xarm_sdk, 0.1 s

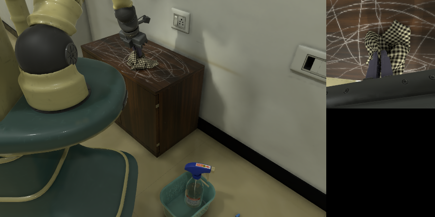R 177 553 470, 13 37 -92, 84 -53 -10, 5. Camera 312 -465 973, -2 78 -63, 100 2 0
arm.set_servo_cartesian([176.9, 552.8, 469.6, -173.9, -22.0, 55.2])
arm.set_gripper_position(37)

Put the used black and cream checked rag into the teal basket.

arm.set_servo_cartesian([188.6, 529.1, 507.3, -174.0, -21.8, 55.2])
arm.set_gripper_position(51)
